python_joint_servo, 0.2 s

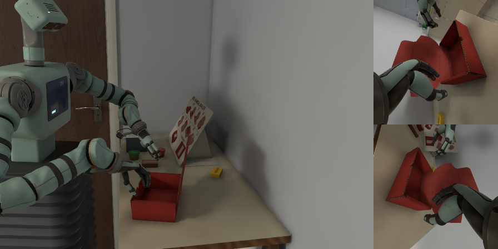R joints 10 56 -26 134 48 -63 13, 399 -201 132, 45 -11 -89, 55 82 17, 36, tips 13 15 104, 18 64 105, 3 63 105. L joints 48 50 -65 127 37 -68 44, 420 66 133, 45 8 -89, -46 87 -16, 36, tips 12 -15 104, 18 -63 105, 3 -64 105. Torso joints 332. Base. Camera 529 -1098 610, 1 96 -28, 100 0 3
right.servo_j([0.169, 0.972, -0.452, 2.342, 0.840, -1.095, 0.220])
right.gripper.move(0.036)
right.move_thumb(0.013, 0.015, 0.104)
right.move_index(0.018, 0.064, 0.105)
right.move_middle(0.003, 0.063, 0.105)
left.servo_j([0.833, 0.873, -1.137, 2.222, 0.646, -1.188, 0.765])
left.gripper.move(0.036)
left.move_thumb(0.012, -0.015, 0.104)
left.move_index(0.018, -0.063, 0.105)
left.move_middle(0.003, -0.064, 0.105)
torso.move(0.332)
base.move(0.000, 0.000, 0.000)

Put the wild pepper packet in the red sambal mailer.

right.servo_j([0.174, 0.971, -0.443, 2.350, 0.855, -1.131, 0.262])
right.move_thumb(0.012, 0.015, 0.105)
right.move_index(0.017, 0.064, 0.105)
right.move_middle(0.003, 0.064, 0.106)
left.servo_j([0.833, 0.874, -1.125, 2.230, 0.671, -1.216, 0.795])
left.move_index(0.017, -0.063, 0.105)
